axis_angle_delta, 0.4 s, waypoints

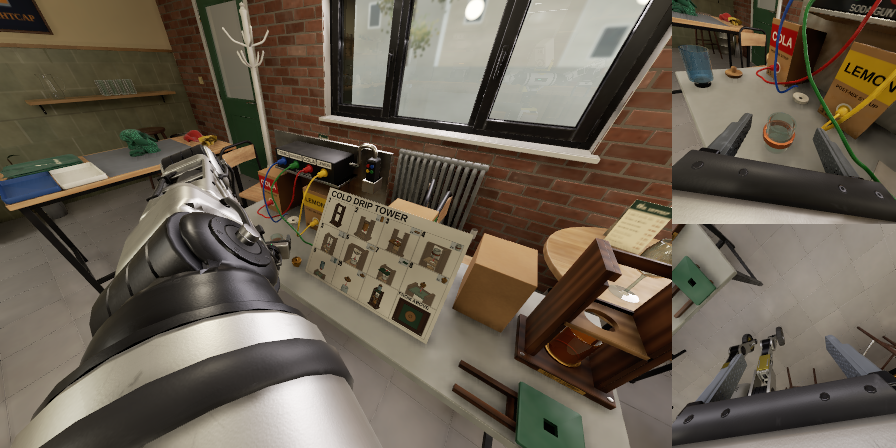R 325 -301 325, 0 0 -100, 0 -100 0, 110. L 200 713 87, 35 89 -30, 93 -36 0, 85. Base. Head 60 35. Camera 84 76 588, 41 71 -58, 87 -50 0

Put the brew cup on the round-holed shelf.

right position: 0.0 0.0 0.0
left position: 1.6 4.3 -3.3; rotation: -0.89 0.23 0.40 0.6
base: 0.0 0.0 0.0
head: -0.1 0.0
